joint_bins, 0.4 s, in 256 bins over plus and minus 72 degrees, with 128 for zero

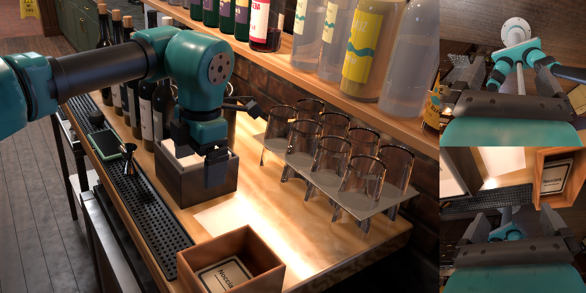R joints 10 19 69 -19 89 16, 556 -534 190, 0 1 -100, -43 -90 0, 94. L joints -60 18 81 -10 98 30, 361 -69 316, 0 0 -100, -51 -86 0, 94. Camera 85 -852 577, 73 43 -52, 53 -85 4

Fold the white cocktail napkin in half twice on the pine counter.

132 144 119 128 121 123 255 128 128 128 128 128 128 255
